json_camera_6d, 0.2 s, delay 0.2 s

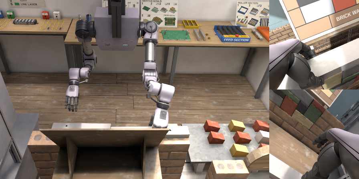R -387 112 1601, -3 94 33, 6 34 -94, 86, tips 15 -4 124, 25 97 126, 5 97 126, -15 97 122, -38 96 106. L 80 217 1248, -36 74 56, -3 -61 79, 50, tips 16 -13 125, 23 -78 126, 5 -78 125, -14 -78 122, -34 -78 109. Base. Camera 1297, 3 -78 -63
{"right": {"position": [-0.387, 0.112, 1.601], "rotation": [0.998, 0.006, 0.062, 0.057, 0.336, -0.940], "gripper": 0.086, "thumb": [0.015, -0.004, 0.124], "index": [0.025, 0.097, 0.126], "middle": [0.005, 0.097, 0.126], "ring": [-0.015, 0.097, 0.122], "little": [-0.038, 0.096, 0.106]}, "left": {"position": [0.080, 0.217, 1.248], "rotation": [-0.932, -0.266, -0.247, -0.034, -0.613, 0.789], "gripper": 0.050, "thumb": [0.016, -0.013, 0.125], "index": [0.023, -0.078, 0.126], "middle": [0.005, -0.078, 0.125], "ring": [-0.014, -0.078, 0.122], "little": [-0.034, -0.078, 0.109]}, "base": [0.000, 0.000, 0.000]}

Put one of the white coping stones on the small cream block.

{"right": {"position": [-0.386, 0.112, 1.600], "rotation": [0.998, 0.006, 0.062, 0.057, 0.334, -0.941], "gripper": 0.086, "thumb": [0.015, -0.004, 0.124], "index": [0.025, 0.097, 0.126], "middle": [0.005, 0.097, 0.126], "ring": [-0.016, 0.097, 0.122], "little": [-0.038, 0.096, 0.107]}, "left": {"position": [0.080, 0.218, 1.247], "rotation": [-0.932, -0.265, -0.248, -0.035, -0.614, 0.788], "gripper": 0.037, "thumb": [0.016, -0.017, 0.124], "index": [0.023, -0.076, 0.125], "middle": [0.005, -0.077, 0.125], "ring": [-0.014, -0.078, 0.122], "little": [-0.035, -0.077, 0.109]}, "base": [0.000, 0.000, 0.000]}
